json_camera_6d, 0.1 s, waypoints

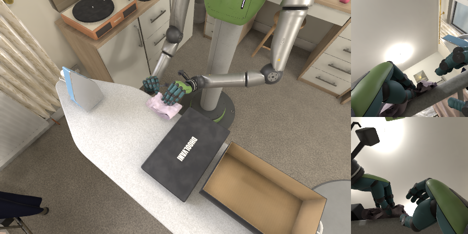R -87 -129 883, 30 62 -73, -7 -75 -66, 38, tips 15 20 124, 21 73 125, 4 73 125, -13 74 122, -28 75 109. L -47 -80 819, -70 71 -8, 18 29 94, 0, tips 14 -38 126, 20 -51 126, 3 -49 126, -12 -47 122, -28 -49 109. Camera 1588, -2 -46 -89
{"right": {"position": [-0.087, -0.129, 0.883], "rotation": [0.952, -0.249, 0.179, -0.071, -0.747, -0.661], "gripper": 0.038, "thumb": [0.015, 0.020, 0.124], "index": [0.021, 0.073, 0.125], "middle": [0.004, 0.073, 0.125], "ring": [-0.013, 0.074, 0.122], "little": [-0.028, 0.075, 0.109]}, "left": {"position": [-0.047, -0.080, 0.819], "rotation": [-0.689, -0.645, 0.330, 0.180, 0.288, 0.940], "gripper": 0.000, "thumb": [0.014, -0.038, 0.126], "index": [0.020, -0.051, 0.126], "middle": [0.003, -0.049, 0.126], "ring": [-0.012, -0.047, 0.122], "little": [-0.028, -0.049, 0.109]}}

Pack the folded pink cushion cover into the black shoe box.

{"right": {"position": [-0.090, -0.134, 0.890], "rotation": [0.952, -0.249, 0.179, -0.072, -0.748, -0.660], "gripper": 0.038, "thumb": [0.015, 0.020, 0.124], "index": [0.021, 0.073, 0.125], "middle": [0.004, 0.072, 0.125], "ring": [-0.013, 0.073, 0.122], "little": [-0.028, 0.075, 0.109]}, "left": {"position": [-0.047, -0.080, 0.820], "rotation": [-0.689, -0.646, 0.328, 0.179, 0.286, 0.941], "gripper": 0.000, "thumb": [0.017, -0.058, 0.119], "index": [0.020, -0.039, 0.122], "middle": [0.004, -0.043, 0.124], "ring": [-0.012, -0.048, 0.122], "little": [-0.028, -0.049, 0.109]}}
